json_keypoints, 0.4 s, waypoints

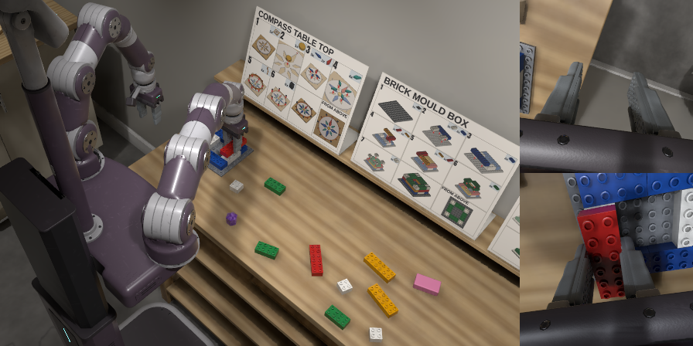R 537 89 61, -1 -1 -100, -4 100 0, 30. L 394 322 131, 0 -1 -100, -19 98 -1, 48. Base. Camera -405 -883 1448, 49 44 -75, 69 -73 2
{"right": {"points": [537.9, 89.5, 180.5, 538.2, 63.7, 60.6, 536.0, 114.1, 60.4]}, "left": {"points": [394.4, 323.0, 251.0, 387.4, 355.9, 130.8, 400.7, 288.7, 131.2]}, "base": [0.0, 0.0, 0.000]}

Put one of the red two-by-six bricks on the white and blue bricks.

{"right": {"points": [538.0, 88.6, 177.4, 538.0, 78.4, 57.4, 537.1, 98.3, 57.4]}, "left": {"points": [394.6, 323.0, 250.9, 387.6, 355.9, 130.8, 400.8, 288.7, 131.1]}}
